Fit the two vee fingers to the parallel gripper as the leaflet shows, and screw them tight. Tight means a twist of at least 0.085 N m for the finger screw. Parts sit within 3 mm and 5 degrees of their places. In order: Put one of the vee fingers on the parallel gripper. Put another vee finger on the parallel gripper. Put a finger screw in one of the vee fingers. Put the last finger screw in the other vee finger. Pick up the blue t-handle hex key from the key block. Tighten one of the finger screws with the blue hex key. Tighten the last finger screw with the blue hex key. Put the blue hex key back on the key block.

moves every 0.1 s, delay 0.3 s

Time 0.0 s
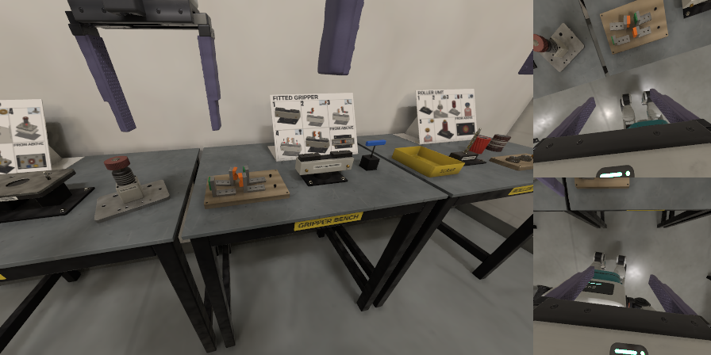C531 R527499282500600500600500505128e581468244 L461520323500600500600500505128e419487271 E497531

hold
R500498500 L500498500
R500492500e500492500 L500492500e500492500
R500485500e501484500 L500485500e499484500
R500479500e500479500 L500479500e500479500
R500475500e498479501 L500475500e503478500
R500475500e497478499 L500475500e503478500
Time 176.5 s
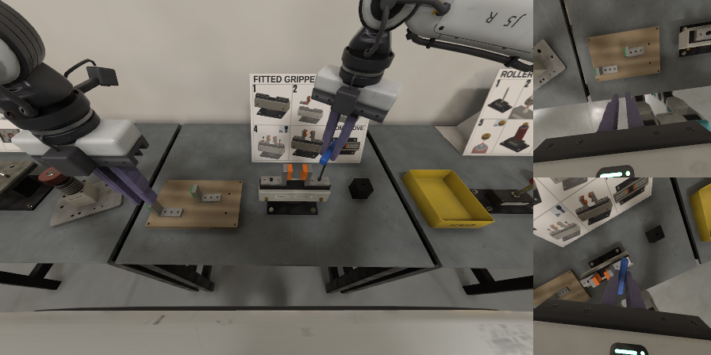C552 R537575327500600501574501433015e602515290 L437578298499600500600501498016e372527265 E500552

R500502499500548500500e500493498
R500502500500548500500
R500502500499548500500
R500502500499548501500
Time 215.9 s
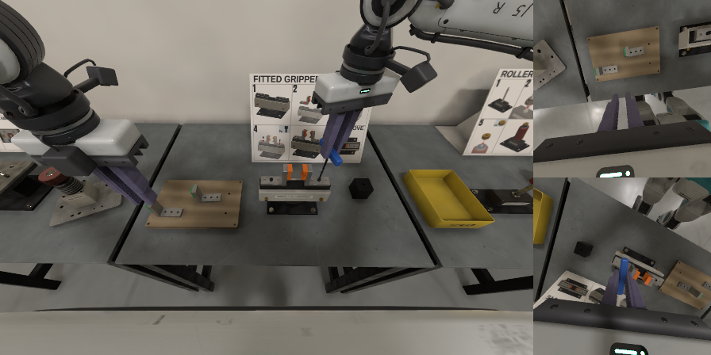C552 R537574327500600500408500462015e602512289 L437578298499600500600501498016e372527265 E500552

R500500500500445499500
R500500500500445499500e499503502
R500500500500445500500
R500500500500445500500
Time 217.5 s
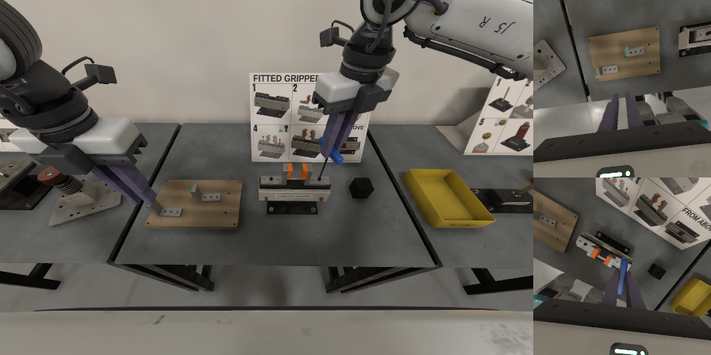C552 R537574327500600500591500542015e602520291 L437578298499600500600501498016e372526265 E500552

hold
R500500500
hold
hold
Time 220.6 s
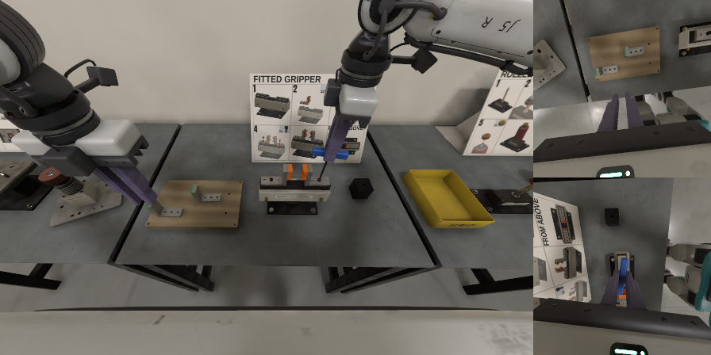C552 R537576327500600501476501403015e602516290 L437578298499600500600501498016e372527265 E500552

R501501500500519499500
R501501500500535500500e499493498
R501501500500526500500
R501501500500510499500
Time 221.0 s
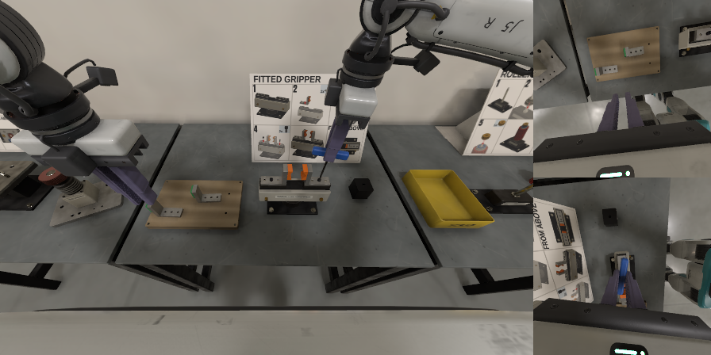C552 R537576327500600501473501404015e603516290 L437578298499600500600501498016e372527265 E500552

hold
hold
R501501500500519500500
R501501500500535500500
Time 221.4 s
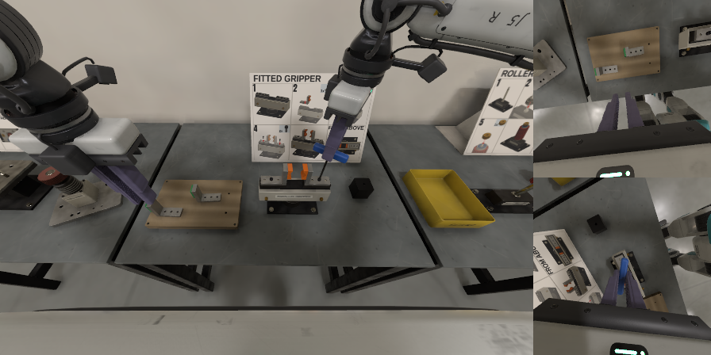C552 R537575327500600501444501417015e602514289 L437578298499600500600501498016e372526265 E500552

R501501500500527500500
hold
hold
hold
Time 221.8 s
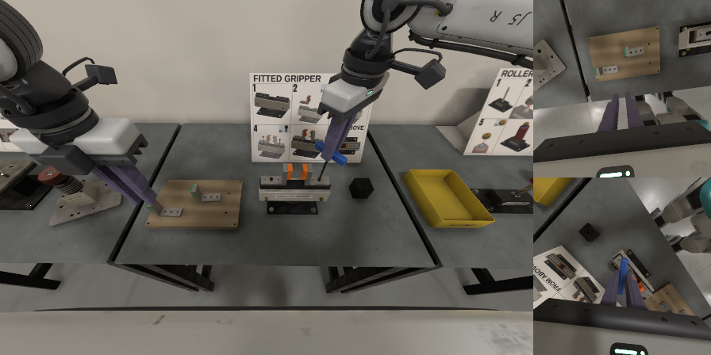C552 R537575327500600501420500440015e603513289 L437578298499600500600501498016e372526265 E500552

R500501500499520499500
R500501500499536499500
R501501499500526500500
R501501499500510500500
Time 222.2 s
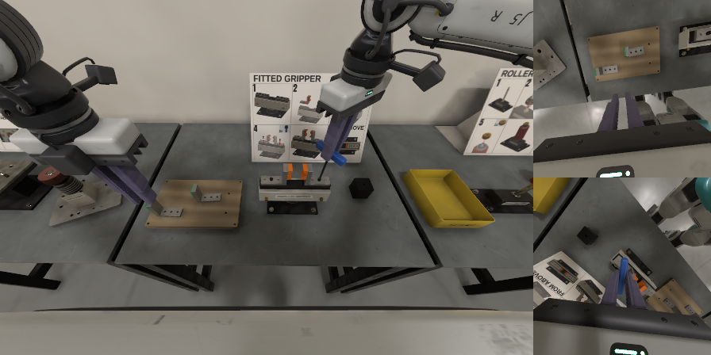C552 R537575327500600500413500450015e602513289 L437578298499600500600501498016e372526265 E500552

hold
hold
R500501500500519500500
R500501500500536500500e499493499
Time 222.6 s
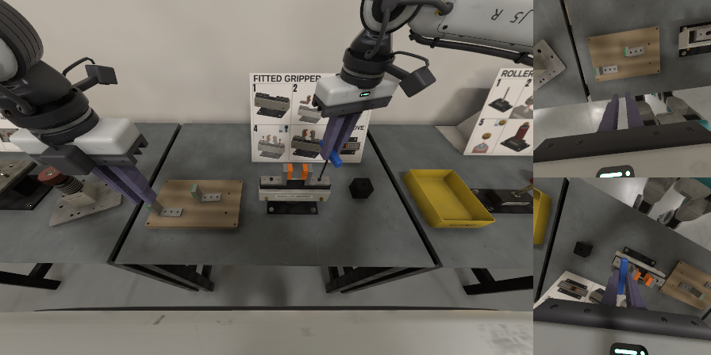C552 R537575327500600501404500472015e602512289 L437578298499600500600501498016e372526265 E500552

R500501500500527500500
R500501500500510500500
hold
hold
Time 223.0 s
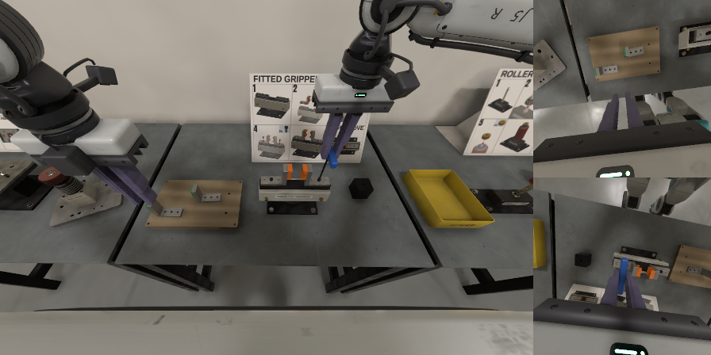C552 R537576327500600500400500503015e602512289 L437578298499600500600501498016e372527265 E500552

hold
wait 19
R501501500500489500490
R501501500500479500500
R501501500500483500500
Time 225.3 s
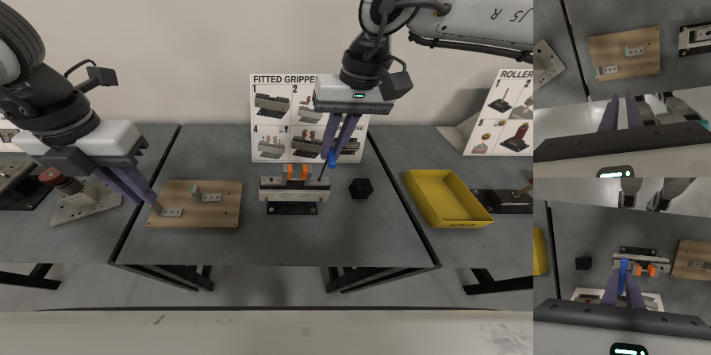C552 R537576327500600500400500507015e602511289 L437579298499600500600501498016e372527265 E500552

hold
R500499500
R500497500500499499500
R500493500
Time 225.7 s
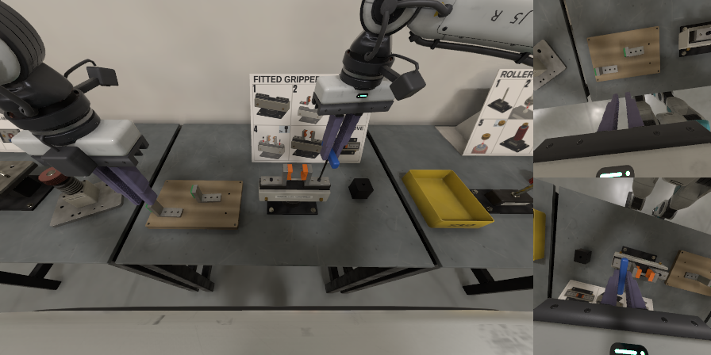C552 R537576327499600501401500487015e603512289 L437578298499600500600501498016e372527265 E500552

R501491500
R500494500
hold
hold
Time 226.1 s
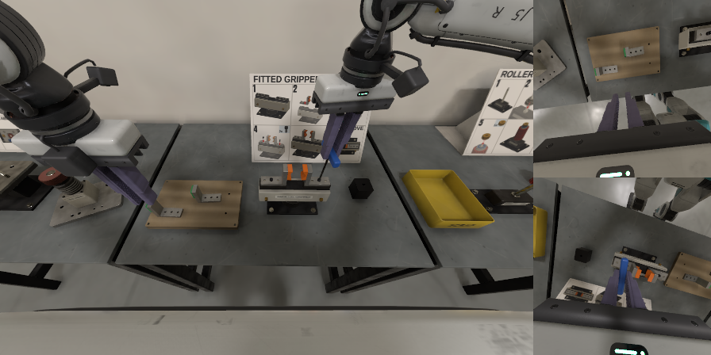C552 R538574327500600500401500486015e602511288 L437578298499600500600501498016e372527265 E500552

hold
R502499500500497500500
R506498500500494500500
R510496499500490500500
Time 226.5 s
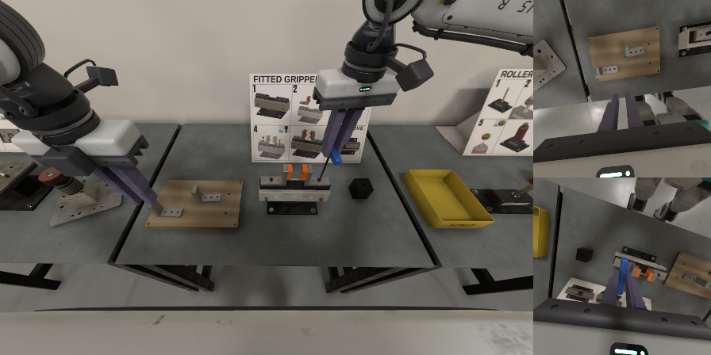C552 R538573327500600500401500486015e602511288 L437578298499600500600501498016e372527265 E500552

R514495499500487500500
R517496500500484500500
R518498501500482500500
R519500502499482500500
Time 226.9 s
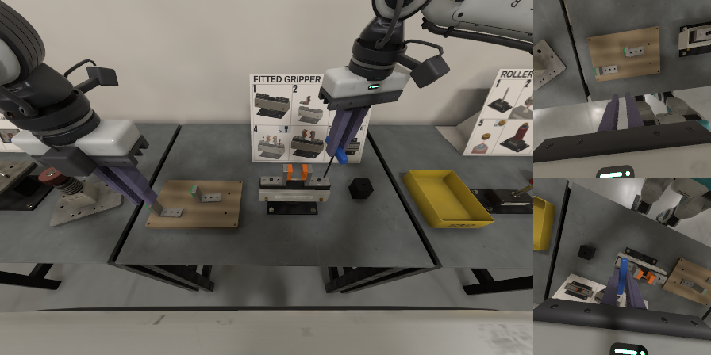C552 R541572327500600501403500474015e604511287 L437578298499600500600501498016e372527265 E500552

R520501503499482499500
R520503505500482499500
R520503506500482500500
R521503506500483500500
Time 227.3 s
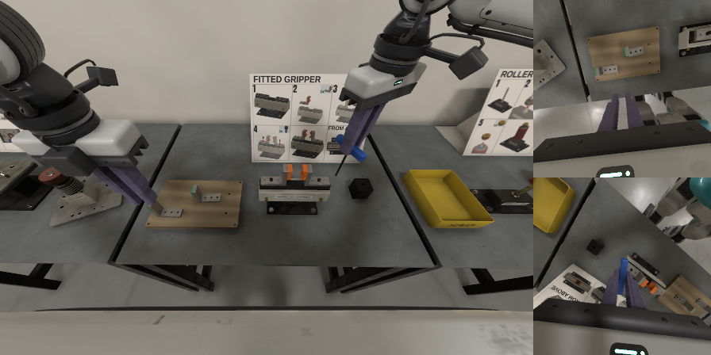C552 R549571328500600500413500450015e609513284 L437578298499600500600501498016e372527265 E500552

R521504506500483500500
R520505506500482500500
R519505505500482500500
R518507504501482500500e507503492
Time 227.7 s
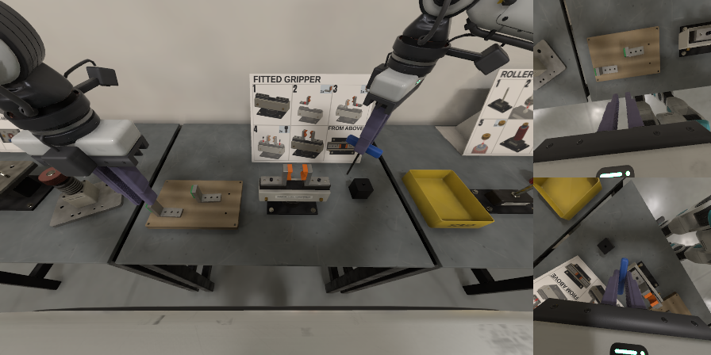C552 R559573331500600500432500426015e614517280 L437578298499600500600501498016e372527265 E500552

R518509504501482499500
R517510504500481499500
R517511504500481500500
R517514504500482500500
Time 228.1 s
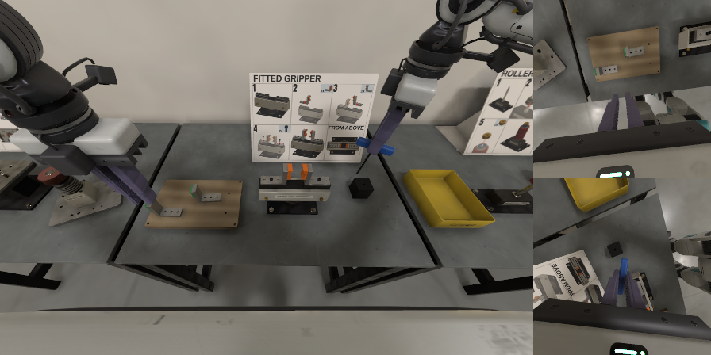C552 R566574332500600501452501412015e617517278 L437578298499600500600501498016e372526265 E500552

R516516503500483500500
R514517502500484500500
R511516501500485500500
R507514501500489500500
